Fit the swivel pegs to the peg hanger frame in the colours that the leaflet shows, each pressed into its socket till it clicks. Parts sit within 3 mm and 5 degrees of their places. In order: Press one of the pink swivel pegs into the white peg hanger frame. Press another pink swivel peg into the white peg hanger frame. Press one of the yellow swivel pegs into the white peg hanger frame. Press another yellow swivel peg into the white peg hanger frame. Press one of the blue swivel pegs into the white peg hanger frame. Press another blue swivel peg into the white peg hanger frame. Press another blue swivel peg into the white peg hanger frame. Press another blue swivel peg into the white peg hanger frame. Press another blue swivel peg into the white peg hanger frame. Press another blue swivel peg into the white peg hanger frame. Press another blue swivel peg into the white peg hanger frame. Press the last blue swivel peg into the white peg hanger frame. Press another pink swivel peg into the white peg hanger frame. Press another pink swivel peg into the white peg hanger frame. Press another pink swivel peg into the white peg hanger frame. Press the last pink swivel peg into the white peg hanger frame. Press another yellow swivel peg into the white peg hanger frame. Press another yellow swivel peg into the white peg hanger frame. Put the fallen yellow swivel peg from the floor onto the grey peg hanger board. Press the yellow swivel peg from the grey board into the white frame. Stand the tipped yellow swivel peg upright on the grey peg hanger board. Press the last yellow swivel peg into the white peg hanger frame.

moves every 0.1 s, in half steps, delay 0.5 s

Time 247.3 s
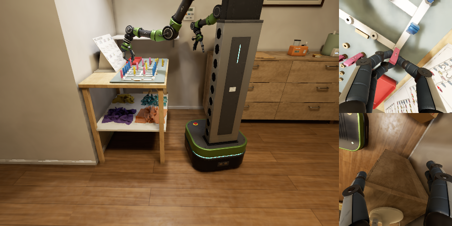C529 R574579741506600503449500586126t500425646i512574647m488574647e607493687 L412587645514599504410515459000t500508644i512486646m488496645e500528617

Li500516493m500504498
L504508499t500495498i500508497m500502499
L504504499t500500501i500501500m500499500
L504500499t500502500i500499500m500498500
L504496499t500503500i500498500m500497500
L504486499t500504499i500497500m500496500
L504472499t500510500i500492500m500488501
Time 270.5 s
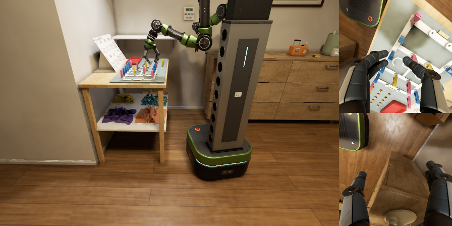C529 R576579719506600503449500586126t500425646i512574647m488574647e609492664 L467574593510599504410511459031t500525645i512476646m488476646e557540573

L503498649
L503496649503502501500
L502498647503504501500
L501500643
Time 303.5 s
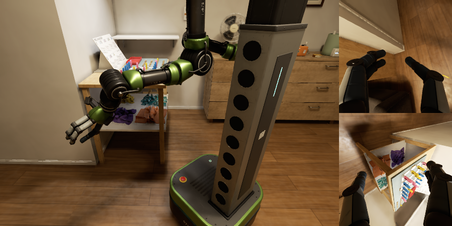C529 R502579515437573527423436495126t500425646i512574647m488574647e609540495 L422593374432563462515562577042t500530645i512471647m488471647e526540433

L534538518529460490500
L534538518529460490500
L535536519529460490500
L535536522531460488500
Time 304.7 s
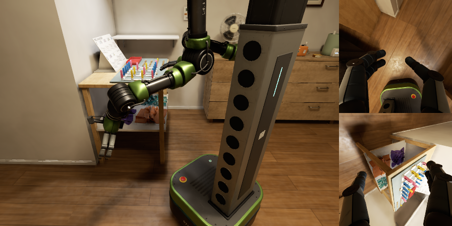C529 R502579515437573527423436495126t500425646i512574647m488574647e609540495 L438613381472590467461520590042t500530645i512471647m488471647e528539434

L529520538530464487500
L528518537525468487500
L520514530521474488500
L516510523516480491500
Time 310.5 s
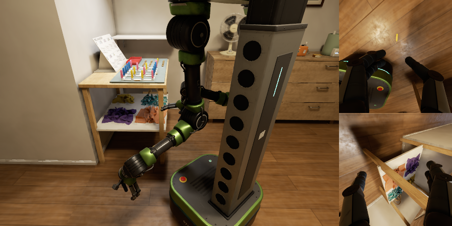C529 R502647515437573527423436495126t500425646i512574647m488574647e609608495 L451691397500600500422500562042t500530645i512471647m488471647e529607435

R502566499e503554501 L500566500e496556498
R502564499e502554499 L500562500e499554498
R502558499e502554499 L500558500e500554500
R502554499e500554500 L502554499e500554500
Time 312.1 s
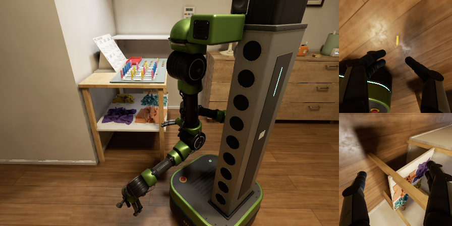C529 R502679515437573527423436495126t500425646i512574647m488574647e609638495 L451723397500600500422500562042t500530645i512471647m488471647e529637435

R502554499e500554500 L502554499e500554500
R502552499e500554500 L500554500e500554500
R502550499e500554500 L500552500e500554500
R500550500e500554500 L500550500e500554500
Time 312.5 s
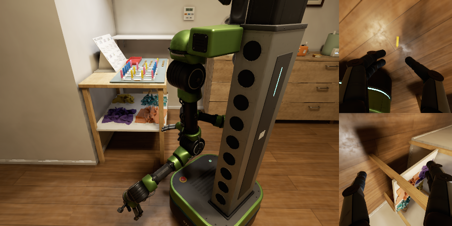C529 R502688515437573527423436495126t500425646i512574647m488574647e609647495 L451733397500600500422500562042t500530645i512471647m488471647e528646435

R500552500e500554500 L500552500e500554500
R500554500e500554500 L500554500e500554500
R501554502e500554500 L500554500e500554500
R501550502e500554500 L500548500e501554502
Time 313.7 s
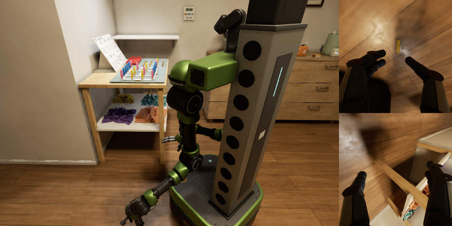C529 R502713515437573527423436495126t500425646i512574647m488574647e609675495 L451758397500600500422500562042t500530645i512471647m488471647e529673435

L500530507503498498500t500496499i500503499m500503499
L499558513505496497500t500497500i500503500m500503500
L497580517508494494500t500496499i500504499m500503499
L497592517508494494500t500491498i500508499m500507499
L497590517508494494500t500498500i500502500m500501500
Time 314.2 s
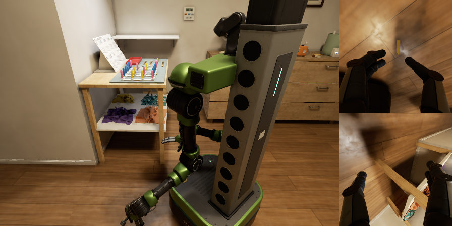C529 R502714515437573527423436495126t500425646i512574647m488574647e609675495 L451758397500600500422500562042t500530645i512471647m488471647e529674436

L497570514507496495500t500503501i500498501m500499501
L500548510
L500526507t500503501
L499514503i500499500
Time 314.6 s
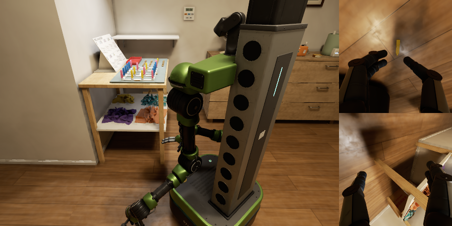C529 R502714515437573527423436495126t500425646i512574647m488574647e609675495 L451768399503600503420500561032t500525645i512476646m488475646e525675432

hold
hold
hold
hold
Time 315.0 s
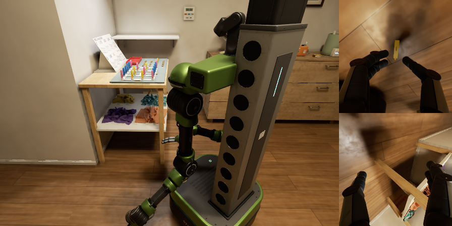C529 R502714515437573527423436495126t500425646i512574647m488574647e609675495 L450779401505600507419500559031t500525645i512476647m488476646e520675428

L500514500
L499528498
L499542498
L499548498
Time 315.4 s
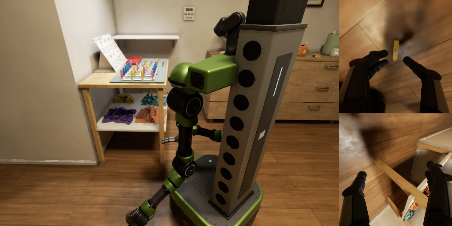C529 R502714515437573527423436495126t500425646i512574647m488574647e609675495 L450781401505600507419500559033t500526646i512475647m488476647e519675428

L500544500
L500536500
hold
hold
hold
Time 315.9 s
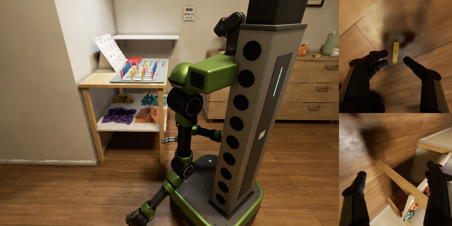C529 R502714515437573527423436495126t500425646i512574647m488574647e609675495 L450786401505600507419500559033t500526646i512475647m488476647e515675425

L500500500
hold
hold
Lt500495500i500505500m500505500
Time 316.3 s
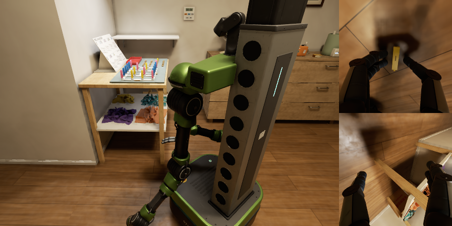C529 R502714515437573527423436495126t500425646i512574647m488574647e609675495 L450791401505600507419500559033t500526646i512475647m488476647e512675423

hold
Lt500495500i500505500m500505500
Lt500495500i500506500m500505500
Lt500495500i500506500m500505500
Lt500495500i500506500m500505500
Lt500495500i500506500m500505500
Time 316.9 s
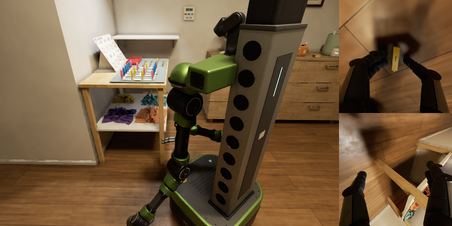C529 R502714515437573527423436495126t500425646i512574647m488574647e609675495 L450791401505600507419500559029t500524646i512477647m488478647e512675422

Lt500495500i500506500m500505500
Lt500495500i500506500m500505500
L500500500t500497499i500503499m500503499
Lt500491496i500508496m500506497
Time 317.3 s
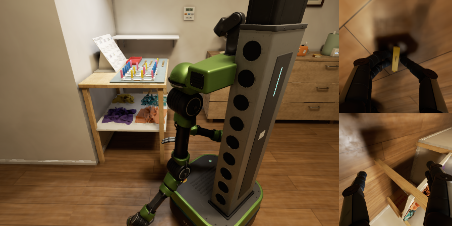C529 R502714515437573527423436495126t500425646i512574647m488574647e609675495 L450791401505600507419500559018t500518646i512483647m488483647e512675422

Lt500486493i500512494m500511495
Lt500485493m500511495
Lt500485493i500513495m500512495
hold
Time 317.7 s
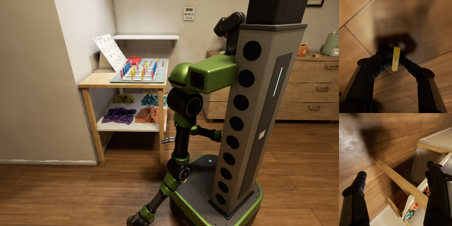C529 R502714515437573527423436495126t500425646i512574647m488574647e609675495 L450791401505600507419500559010t500514646i512487648m488487647e512675422

Lt500486494
hold
hold
hold
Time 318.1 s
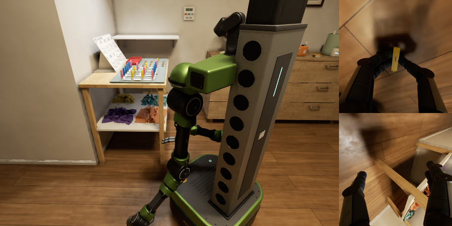C529 R502714515437573527423436495126t500425646i512574647m488574647e609675495 L450792401505600507419500559008t500513645i512488647m488488647e512675422

hold
L500494500
L500488500
L500474500
L500456500
L500434500
L500410500
L500394500
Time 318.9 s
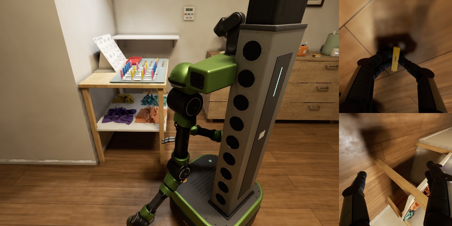C529 R502714515437573527423436495126t500425646i512574647m488574647e609675495 L450791401505600507419500559008t500512645i512488647m488488647e512675422

L500384500
L502394499
L503414501502500499500
L503442501
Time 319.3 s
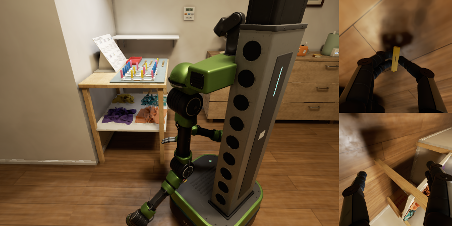C529 R502714515437573527423436495126t500425646i512574647m488574647e609675495 L450782401505600507419500559008t500512645i512488647m488488647e518675427

L500468500
hold
L500494500
hold
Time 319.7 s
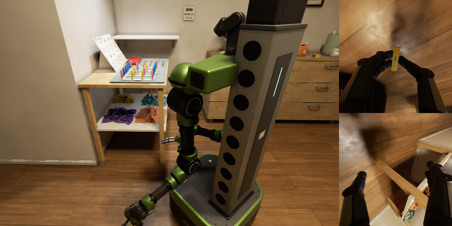C529 R502714515437573527423436495126t500425646i512574647m488574647e609675495 L450766401505600507419500559008t500512645i512488647m488488647e525675432

L500498500
hold
R500496500 L500496500
R500488500e500488500 L500488500e500488500
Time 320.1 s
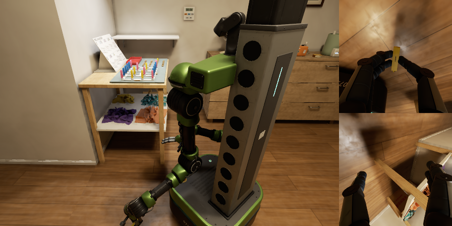C529 R502714515437573527423436495126t500425646i512574647m488574647e609675495 L450761401505600507419500559008t500512645i512488647m488488647e527674433

R500478500e500478500 L500478500e500478500
R500468500e500466500 L500468500e500466500
R502460499e500458500 L500460500e500458500
R502450499e500452500 L500450500e500452500
R502440499e500448500 L500440500e503448501
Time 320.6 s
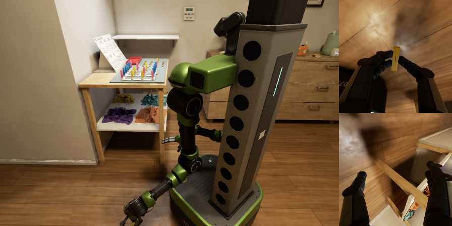C529 R502714515437573527423436495126t500425646i512574647m488574647e609675495 L450760401505600507419500559008t500512645i512488647m488488647e527674433

R500436500e498446501 L500434500e504446502
R500436500e497446499 L500436500e504444502
R501442502e500446500 L500440500e501444502
R501444502e500446500 L500444500e500446500
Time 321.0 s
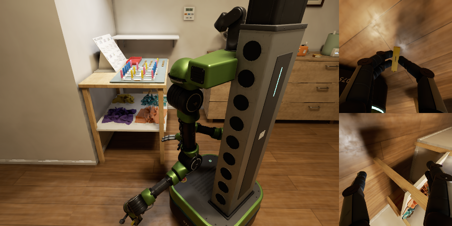C529 R502707515437573527423436495126t500425646i512574647m488574647e609669495 L450754401505600507419500559008t500512645i512488647m488488647e527668433

R500446500e500446500 L502444499e500446500
R502444499e500446500 L502444499e500446500
R502446499e500446500 L500446500e500446500
R502444499e500446500 L500446500e500446500
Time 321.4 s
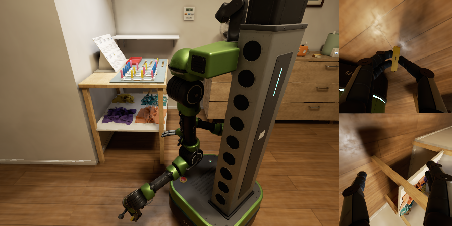C529 R502697515437573527424436495126t500425646i512574647m488574647e609660495 L450743401505600507419500559008t500512645i512488647m488488647e528659434

R500446500e500446500 L500446500e500446500
R500446500e500446500 L500446500e500446500
R500446500e500446500 L500444500e500446500
R500446500e500446500 L500446500e500446500
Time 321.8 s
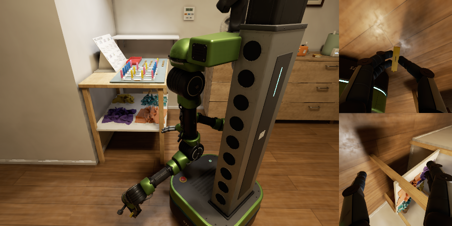C529 R502688515437573527423436495126t500425646i512574647m488574647e609651495 L450734401505600507419500559008t500512645i512488647m488488647e528650434

R502446499e500446500 L500446500e500446500
R502446499e500446500 L502448499e500446500
R503444501e500446500 L502444499e501446502
R501446502e500446500 L500444500e500446500
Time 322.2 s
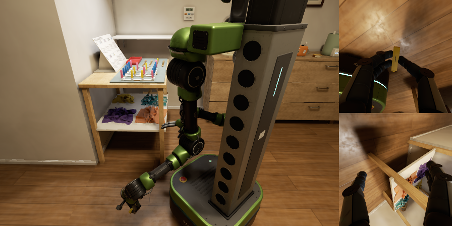C529 R502680515437573527423436495126t500425646i512574647m488574647e609644495 L450727401505600507419500559008t500512645i512488647m488488647e528643434

R501446502e500446500 L500446500e500446500
R500446500e500446500 L500446500e500446500
R502446499e500446500 L500446500e500446500
R502446499e500446500 L500444500e501446502
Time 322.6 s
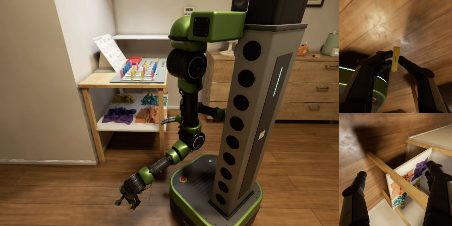C529 R502670514437573527423436495126t500425646i512574647m488574647e609633495 L450717401505600507419500559008t500512645i512488647m488488647e528632434

R502446499e500446500 L501444502e501446502
R500446500e500446500 L503446501t500487495i500514494m500513495e501446502
R500446500e500446500 L502446499e500446500
R500444500e500446500 L502446499e500446500
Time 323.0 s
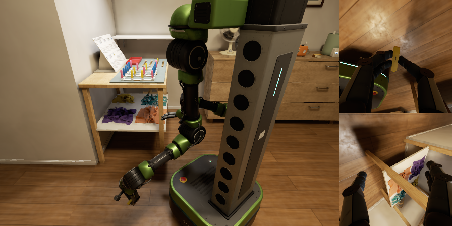C529 R502661515437573527423436495126t500425646i512574647m488574647e609624495 L450708401505600507419500559008t500512645i512488647m488488647e528623434

R502444499e500446500 L500444500e500446500
R502446499e500446500 L500446500e500446500
R502446499e500446500 L500446500e500446500
R500448500e500446500 L500446500e500446500
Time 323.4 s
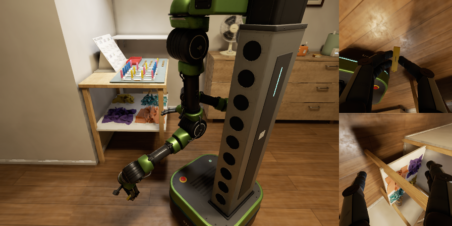C529 R502653515437573527423436495126t500425646i512574647m488574647e609615495 L450699401505600507419500559008t500513645i512488647m488488647e528614434

R500448500e500446500 L500448500e500446500
R501454502e502446499 L502454499e499446498
R503462501e503450501 L502462499e496450498
R503472501e503462501 L502472499e499462498
